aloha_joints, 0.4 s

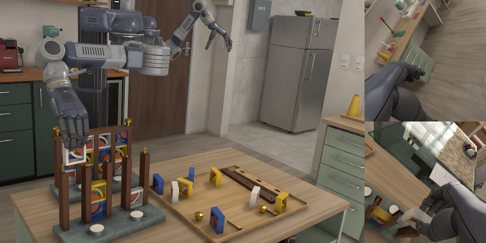R joints 64 91 88 77 -56 -97 -95, 72 -703 269, -2 3 -100, 73 -68 -4, 15, tips 16 34 124, 22 65 124, 3 64 123, -12 79 121, -26 88 109. L joints 70 83 -35 100 75 -110 16, 430 382 445, 0 0 -100, -100 0 0, 96, tips 15 12 123, 21 -106 124, 4 -106 125, -13 -107 122, -28 -104 102. Torso joints 611. Base. Camera 402 -1561 604, -6 96 -28, 99 9 7
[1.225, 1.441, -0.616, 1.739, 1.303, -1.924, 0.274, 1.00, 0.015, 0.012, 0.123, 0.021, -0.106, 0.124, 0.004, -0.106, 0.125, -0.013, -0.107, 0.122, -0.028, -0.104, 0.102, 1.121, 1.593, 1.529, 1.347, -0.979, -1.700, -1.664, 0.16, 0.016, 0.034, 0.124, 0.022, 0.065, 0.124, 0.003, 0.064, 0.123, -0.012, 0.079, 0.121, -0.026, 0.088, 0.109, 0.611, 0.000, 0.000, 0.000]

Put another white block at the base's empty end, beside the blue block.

[1.225, 1.441, -0.616, 1.739, 1.302, -1.924, 0.274, 1.00, 0.015, 0.012, 0.123, 0.021, -0.106, 0.124, 0.004, -0.106, 0.125, -0.013, -0.107, 0.122, -0.028, -0.104, 0.102, 1.120, 1.574, 1.539, 1.348, -0.963, -1.688, -1.672, 0.00, 0.017, 0.048, 0.120, 0.022, 0.058, 0.122, 0.004, 0.059, 0.121, -0.012, 0.079, 0.121, -0.026, 0.087, 0.109, 0.611, 0.000, 0.000, 0.000]
